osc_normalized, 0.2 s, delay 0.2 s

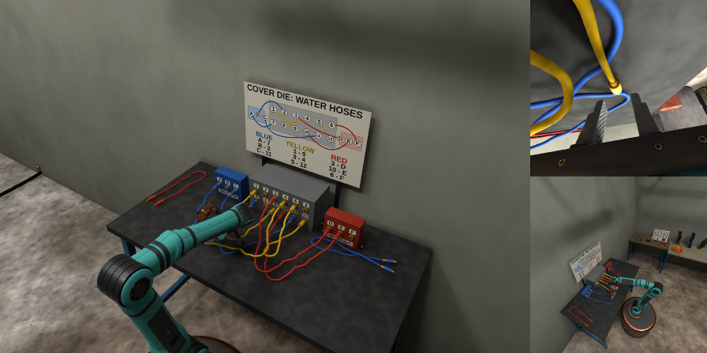R 442 11 50, 10 66 -75, -99 15 0, 36. Base. Camera -718 -495 1220, 80 19 -57, 22 -97 0

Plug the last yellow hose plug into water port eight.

[0.001, 0.004, -0.063, -0.004, 0.004, -0.001, 0.35, 0.000, 0.000, 0.000]
